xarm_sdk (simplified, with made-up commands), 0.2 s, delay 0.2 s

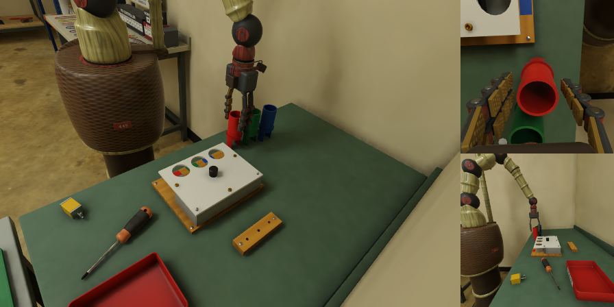R 388 355 117, 0 -1 -100, -96 -30 0, 68. Base. Camera 1033 8 581, -68 36 -64, 40 91 9
arm.set_servo_cartesian([388.3, 355.5, 116.5, 179.9, -0.4, -72.8])
arm.set_gripper_position(437)
base.move(0.0, 0.0, 0.0)

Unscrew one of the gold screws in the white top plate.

arm.set_servo_cartesian([388.4, 355.0, 127.0, 180.0, -0.4, -72.8])
base.move(0.2, -0.1, 0.0)
